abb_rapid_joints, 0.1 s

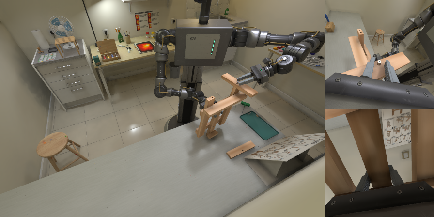R joints 27 8 -89 101 53 -23 13, 481 116 251, 83 56 1, -56 83 0, 48. L joints 106 69 -100 126 -33 32 -102, 421 197 468, 0 -86 -51, -100 0 0, 28. Torso joints 885. Base. Camera 1135 -186 975, -69 -6 -73, -7 100 -2
T_ROB_R: MoveAbsJ [26.9,7.6,-88.9,100.7,53.1,-23.2,13.1], vmax, fine, tool0;
T_ROB_R: g_MoveTo 47.7;
T_ROB_L: MoveAbsJ [105.7,69.3,-99.7,126.3,-32.9,32.4,-101.5], vmax, fine, tool0;
T_ROB_L: g_MoveTo 28.5;
Set_torso [884.9];
Set_base [0.0,0.0,0.0];

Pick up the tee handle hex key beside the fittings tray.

T_ROB_R: MoveAbsJ [26.7,7.7,-89.0,100.5,52.9,-23.5,13.3], vmax, fine, tool0;
T_ROB_R: g_MoveTo 37.8;
T_ROB_L: MoveAbsJ [107.1,69.0,-98.5,126.0,-33.7,33.7,-99.7], vmax, fine, tool0;
Set_base [0.1,0.0,0.0];
